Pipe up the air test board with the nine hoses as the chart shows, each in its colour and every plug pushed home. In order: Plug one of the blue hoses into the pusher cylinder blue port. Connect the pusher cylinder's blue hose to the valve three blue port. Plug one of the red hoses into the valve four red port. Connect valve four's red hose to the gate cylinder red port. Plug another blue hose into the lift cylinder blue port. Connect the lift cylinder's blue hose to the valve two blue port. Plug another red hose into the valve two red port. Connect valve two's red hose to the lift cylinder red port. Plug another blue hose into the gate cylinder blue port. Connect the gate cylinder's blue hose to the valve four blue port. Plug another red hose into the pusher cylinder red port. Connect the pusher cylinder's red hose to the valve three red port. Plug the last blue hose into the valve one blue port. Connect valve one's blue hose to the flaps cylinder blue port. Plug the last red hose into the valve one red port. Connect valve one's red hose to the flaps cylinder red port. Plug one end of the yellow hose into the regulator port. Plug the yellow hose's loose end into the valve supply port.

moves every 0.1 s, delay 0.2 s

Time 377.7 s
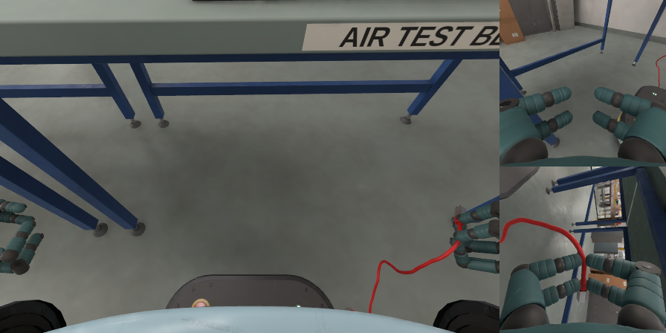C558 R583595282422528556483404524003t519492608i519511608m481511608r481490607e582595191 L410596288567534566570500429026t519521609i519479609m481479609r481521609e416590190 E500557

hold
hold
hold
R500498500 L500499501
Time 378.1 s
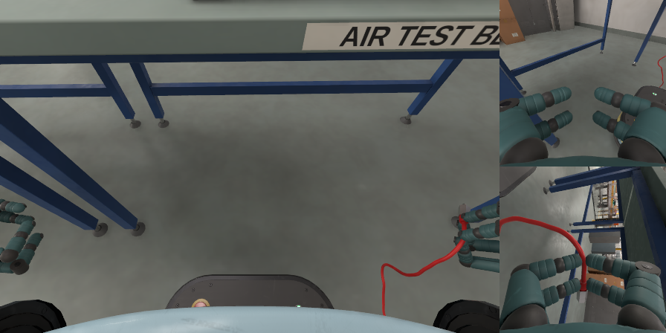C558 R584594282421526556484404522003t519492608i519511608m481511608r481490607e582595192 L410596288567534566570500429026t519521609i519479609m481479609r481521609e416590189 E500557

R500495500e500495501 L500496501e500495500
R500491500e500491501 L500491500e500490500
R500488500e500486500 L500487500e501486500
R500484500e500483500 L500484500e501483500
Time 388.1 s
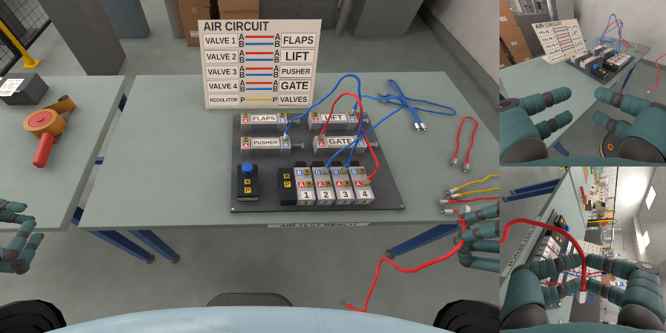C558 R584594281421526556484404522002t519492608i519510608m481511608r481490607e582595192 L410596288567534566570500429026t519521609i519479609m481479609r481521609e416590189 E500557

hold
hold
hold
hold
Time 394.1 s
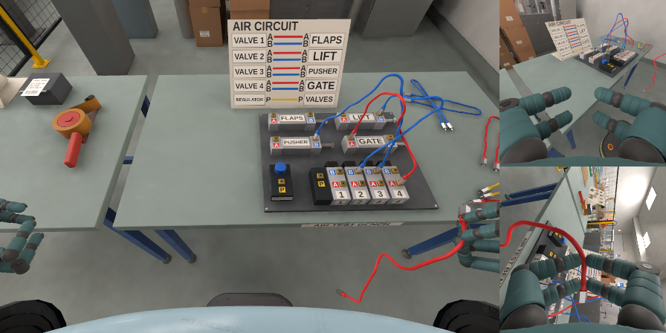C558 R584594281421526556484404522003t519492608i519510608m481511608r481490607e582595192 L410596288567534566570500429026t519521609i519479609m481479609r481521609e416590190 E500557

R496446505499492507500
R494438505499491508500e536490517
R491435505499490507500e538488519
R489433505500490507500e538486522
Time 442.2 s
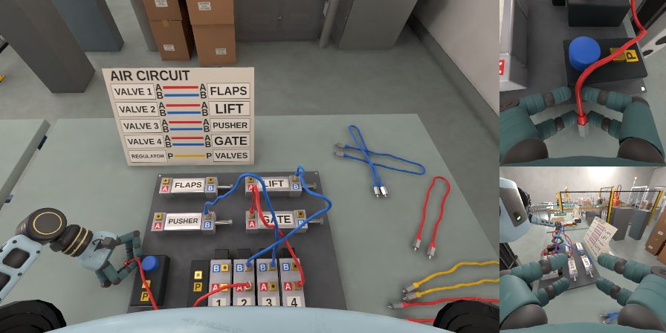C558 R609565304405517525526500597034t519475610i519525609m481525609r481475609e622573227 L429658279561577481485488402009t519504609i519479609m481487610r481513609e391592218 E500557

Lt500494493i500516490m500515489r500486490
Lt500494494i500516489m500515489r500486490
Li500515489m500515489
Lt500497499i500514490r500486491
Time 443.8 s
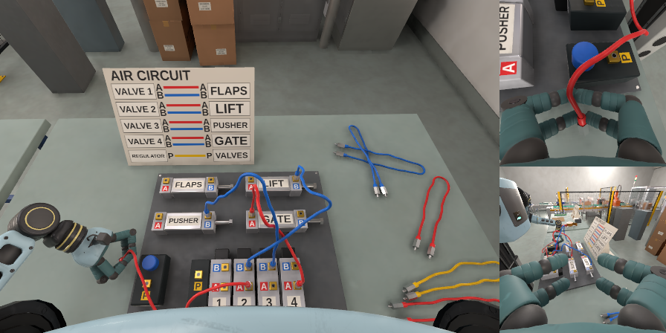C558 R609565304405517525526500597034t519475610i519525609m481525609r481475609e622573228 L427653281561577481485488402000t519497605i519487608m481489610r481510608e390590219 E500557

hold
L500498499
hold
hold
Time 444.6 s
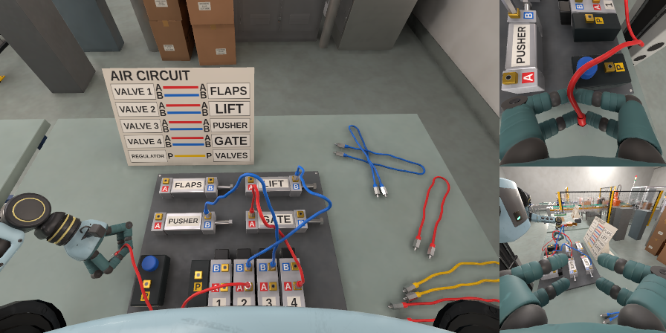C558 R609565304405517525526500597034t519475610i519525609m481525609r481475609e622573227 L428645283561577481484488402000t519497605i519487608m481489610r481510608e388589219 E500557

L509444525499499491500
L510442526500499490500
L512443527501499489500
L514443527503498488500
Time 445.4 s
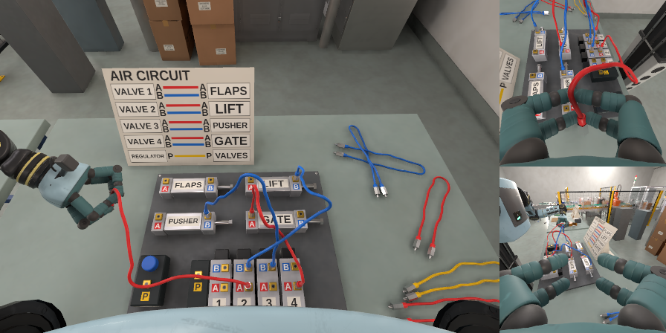C558 R609565304405517525526500597034t519475610i519525609m481525609r481475609e622573227 L436608301576563483484493402000t519497605i519487608m481489610r481510608e384588234 E500557

L531454531505497485500
L535456531505497484500
L539460530504498484500
L543463530504498484500
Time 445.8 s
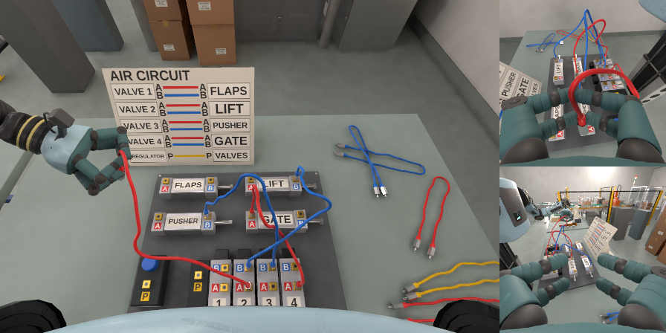C558 R609565304405517525526500597034t519475610i519525609m481525609r481475609e622573227 L446591312585552488487500401000t519497605i519487608m481489610r481510608e384588246 E500557

L547468529503499485500
L550472529503499485500
L553478527502499486500
L555484525502499486500
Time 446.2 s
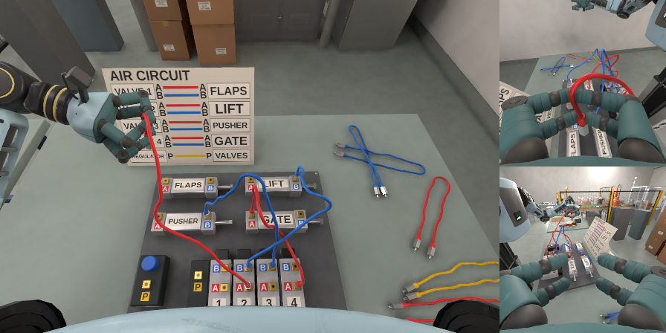C558 R609565304405518525526500597034t519475610i519525609m481525609r481475609e622573227 L462579322593537491488505401000t519497605i519487608m481489610r481510608e390591259 E500557

L557494523501499487500
L558503520500499489500
L556517516498499491500m500517487r500486490
L552529512497499493500
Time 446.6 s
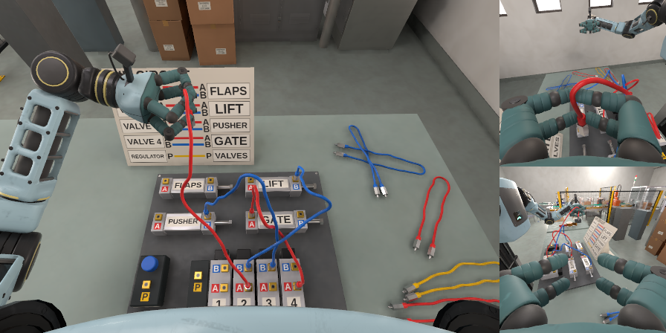C558 R609565304405517525526500597034t519475610i519525609m481525609r481475609e622573227 L481574330597522491489508401000t519497605i519487608m481489610r481509608e401596270 E500557

L546541508497499495500
L539550505497498497500
L530556502497497499500
L523560501496495500500
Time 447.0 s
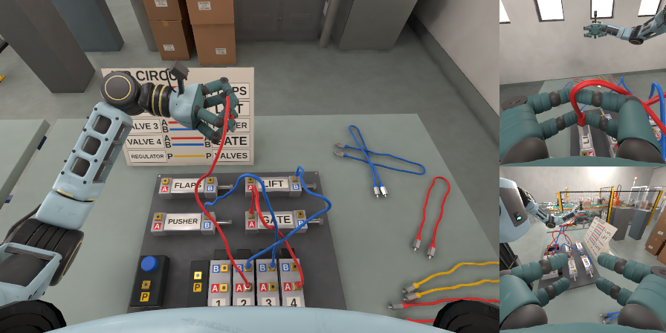C558 R609565304405517525526500597034t519475610i519525609m481525609r481475609e622573227 L499584335598514490489506401000t519497605i519487608m481489610r481509608e413601274 E500557

L516563500496494501500
L512565499497494501500
L507565498
L504564498
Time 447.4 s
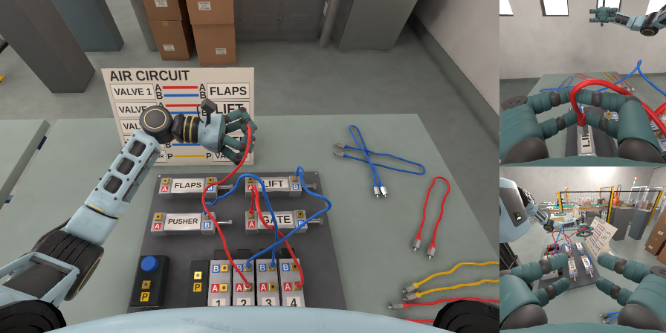C558 R609565304405517525526500597034t519475610i519525609m481525609r481475609e622573227 L507605336599513494494501400000t519497605i519487608m481489610r481509608e420606270 E500557

L502557498
L500547499
L499529499500499501500
hold
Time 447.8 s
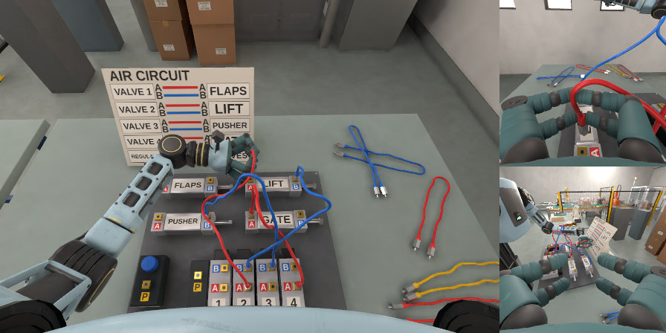C558 R609565304405517525526500597034t519475610i519525609m481525609r481475609e622573227 L508626335599513496496500400000t519497605i519487608m481489610r481509608e426610267 E500557

hold
hold
hold
hold
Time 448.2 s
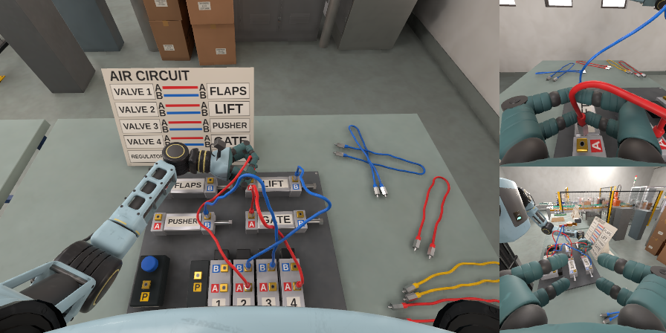C558 R609565304405517525526500597034t519475610i519525609m481525609r481475609e622573227 L508632335599514497497500400000t519497605i519487608m481489610r481509608e428610266 E500557

hold
L498502499502500500500
L496505498505501500500
L494507498507501500500
L494507497508501501500
L495506498
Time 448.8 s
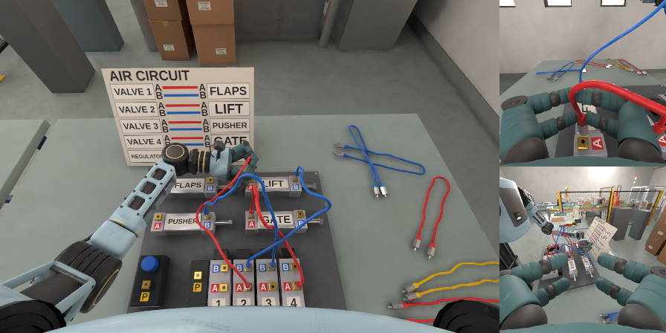C558 R609565304405517525526500597034t519475610i519525609m481525609r481475609e622573227 L508633335599514497496504400000t519497605i519487608m481489610r481509608e428610266 E500557

L497505498
L499505499
L499505499
hold
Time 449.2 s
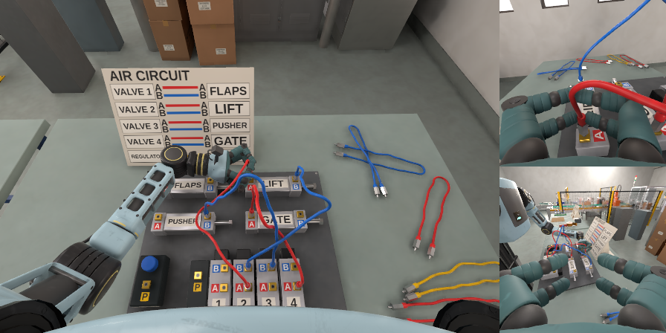C558 R609565304405517525526500597034t519475610i519525609m481525609r481475609e622573227 L506635335599515497496509401000t519497605i519487608m481489610r481509608e427611266 E500557

hold
hold
Lt500495497i500513489m500519485r500484488
L499501499501500499500t500493495i500516486m500521481r500482485
L499501499501501499500
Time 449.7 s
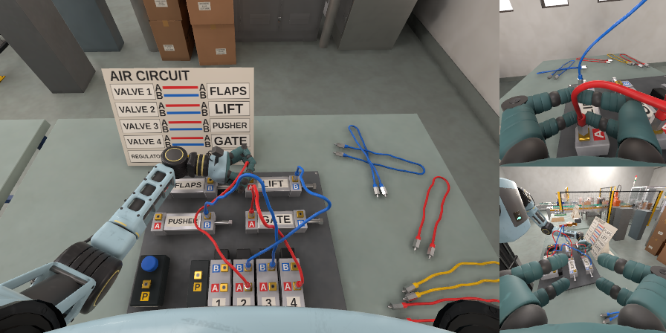C558 R609565304405517525526500597034t519475610i519525609m481525609r481475609e622573227 L506636335599515497496509401000t519497605i519487608m481489610r481509608e428611266 E500557

L499503499m500521480r500481484
L499504499
L499505499
L499506499
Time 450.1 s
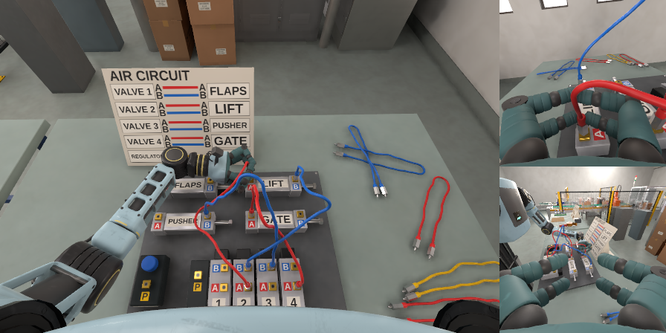C558 R609565304405517525526500597034t519475610i519525609m481525609r481475609e622573227 L506636335599514496495510401000t519497605i519487608m481489610r481509608e428611267 E500557

L499507499
L499508499
L499507500t500493495i500517486m500516486r500487491
L500504499
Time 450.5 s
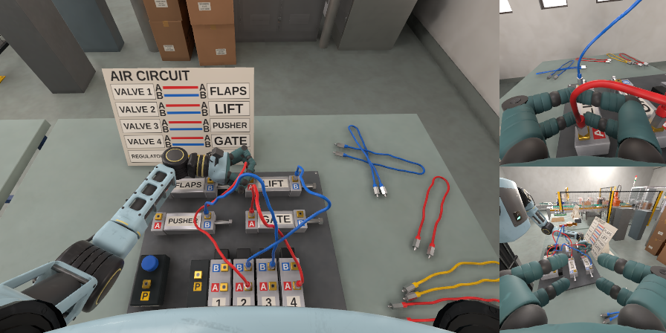C558 R609565304405517525526500597034t519475610i519525609m481525609r481475609e622573227 L506638335599515496495510401000t519497605i519487608m481495607r481503604e428611267 E500557

Li500517485m500516485r500487490
hold
Lt500499498i500513490m500513489r500490493
Lt500501499i500510492m500510491r500493495
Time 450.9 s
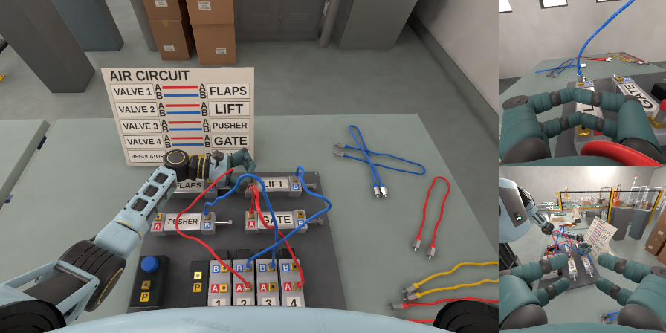C558 R609565304405517525526500597034t519475610i519525609m481525609r481475609e622573227 L507640335599514496495510401000t519497605i519487608m481494608r481503605e429611267 E500557

Lt500503500i500507494m500507493r500496497
Lt500503502i500502497m500504496r500499499
Lt500505503i500497500m500499499r500503502
Lr500503502
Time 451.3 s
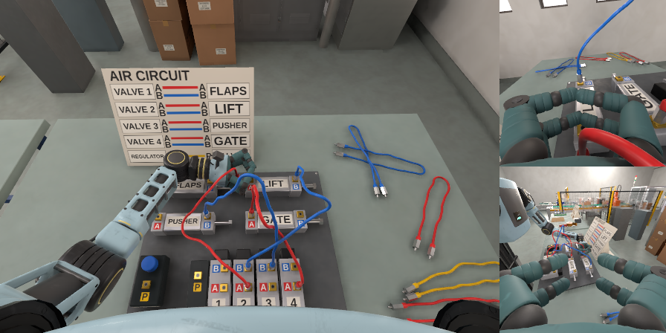C558 R609565304405517525526500597034t519475610i519525609m481525609r481475609e622573227 L507640335599514496495510401000t519500605i519489608m481494609r481504606e429611267 E500557

Lt500502502i500500499m500501498r500501501
Lt500495497i500508494m500509492r500493494
Lt500491492i500515487m500515486r500487487
Lt500491491i500515487m500514485r500486486
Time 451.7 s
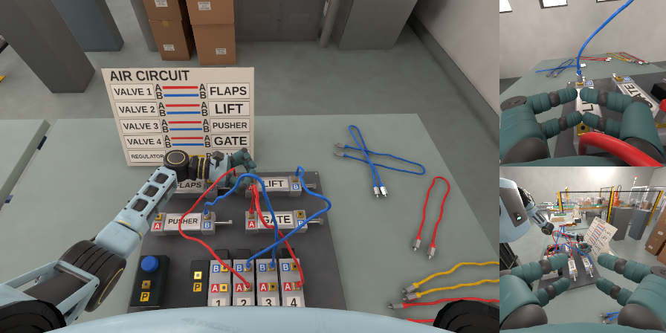C558 R609565304405517525526500597034t519475610i519525609m481525609r481475609e622573227 L507640335599514496495510401001t519504607i519486608m481492608r481507607e429611267 E500557

Lt500495496i500508494m500509491r500491492
Lt500499499i500503498m500505495r500496496
Lt500502501i500498501m500500499r500501500
Lt500505503i500494503m500496502r500505503
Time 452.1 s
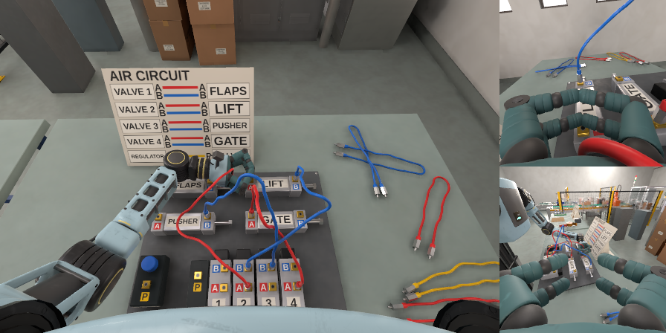C558 R609565304405517525526500597034t519475610i519525609m481525609r481475609e622573227 L507640335599514496495510401000t519501605i519491604m481495606r481505605e429611267 E500557

Lt500504502m500496502
Lt500499500i500499500m500500499r500500499
Lt500493495i500509494m500509493r500491493
Lt500489491i500516487m500516486r500484486
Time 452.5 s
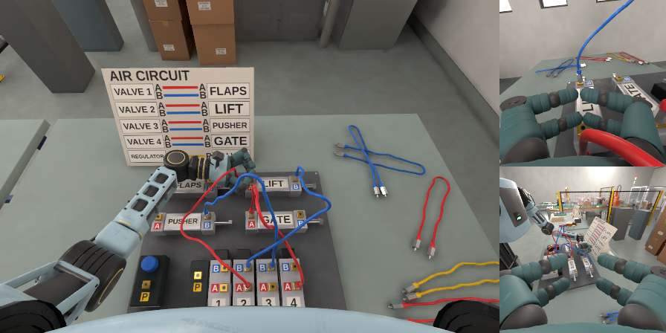C558 R609565304405517525526500597034t519475610i519525609m481525609r481475609e622573227 L507640335599514496495510401003t519505608i519486607m481492607r481509607e429611267 E500557

Lt500503503i500500504m500498504r500502504
Lt500505504i500499505
Li500499504
Lt500502501i500501501m500499501
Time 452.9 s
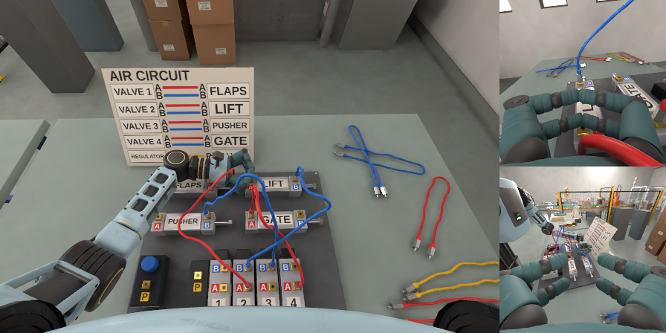C558 R609565304405517525526500597034t519475610i519525609m481525609r481475609e622573227 L507640335599514496495510401000t519502606i519490605m481494606r481505605e429611267 E500557

Li500503500m500501500r500499500
Li500503500r500498500
Lt500499500i500503500m500498500r500502500
Li500504500m500498500
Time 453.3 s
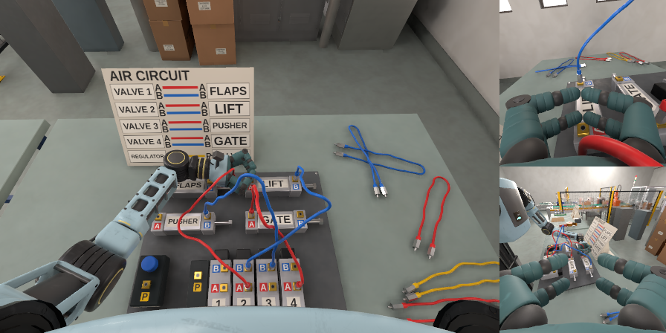C558 R609565304405517525526500597034t519475610i519525609m481525609r481475609e622573227 L507640335599514496495510401000t519506609i519490609m481492609r481508609e429611267 E500557

Lt500498498i500504497m500505497r500496497
Lt500496496i500506494m500508494r500492494
Lt500499499i500501498m500503498r500497499
Li500499500m500501500r500500501
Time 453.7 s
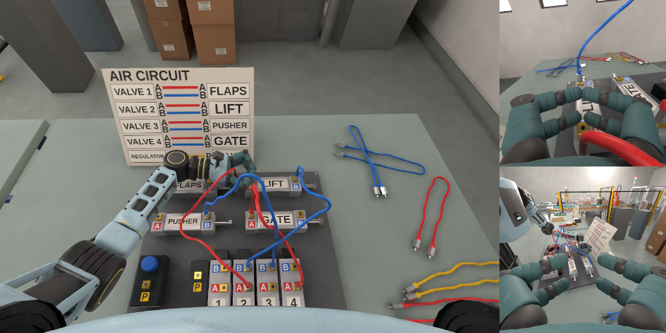C558 R609565304405517525526500597034t519475610i519525609m481525609r481475609e622573227 L507640335599514496495510401000t519506609i519493609m481492609r481509608e429611267 E500557

Lt500501500m500500501
Lm500501500
Li500501499m500501499
Lt500495496i500508494m500508493r500493494
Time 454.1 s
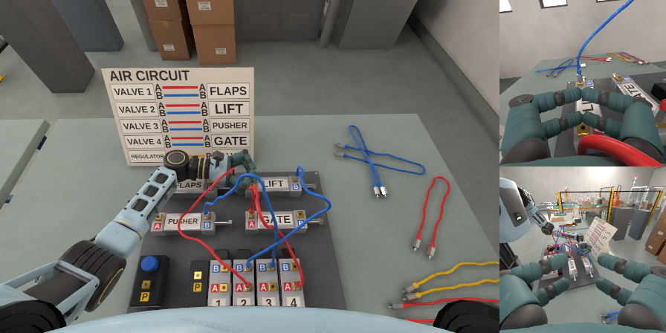C558 R609565304405517525526500597034t519475610i519525609m481525609r481475609e622573227 L507640335599514496495510401000t519506608i519492608m481493608r481507608e429611267 E500557

Lt500490492i500514488m500514487r500486488
Lt500490492i500514487m500514486r500486486
Lt500494496i500509492m500509492r500491492
Lt500498498i500504496m500504496r500496496
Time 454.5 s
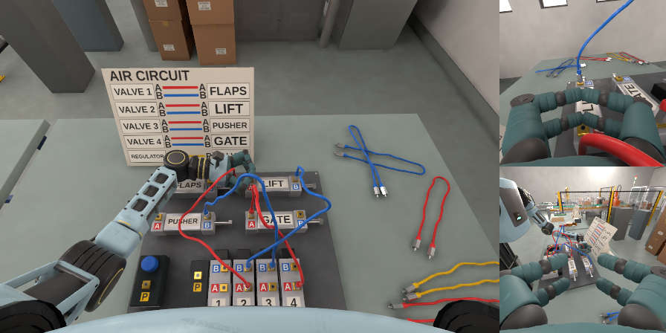C558 R609565304405517525526500597034t519475610i519525609m481525609r481475609e622573227 L507640335599514496495510401000t519504607i519494607m481495607r481506607e429611267 E500557

Lt500502501i500499500m500499500r500501500
Lt500503501i500497501m500497501r500503501
hold
hold
